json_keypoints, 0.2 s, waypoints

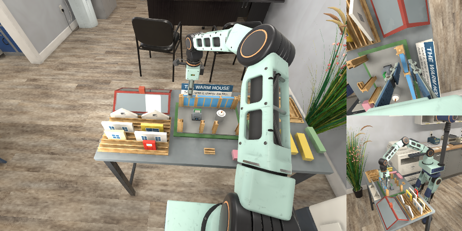R 653 100 116, 1 0 -100, 100 1 1, 28. Base. Camera -4 140 730, 63 5 -78, 7 -100 0
{"arm": {"points": [652.2, 99.2, 236.2, 629.1, 99.4, 116.0, 677.1, 99.8, 116.4]}, "base": [0.0, 0.0, 0.000]}

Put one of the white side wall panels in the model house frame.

{"arm": {"points": [626.7, 145.7, 279.8, 603.3, 145.8, 159.7, 651.4, 146.2, 159.9]}, "base": [0.3, -0.3, 0.001]}
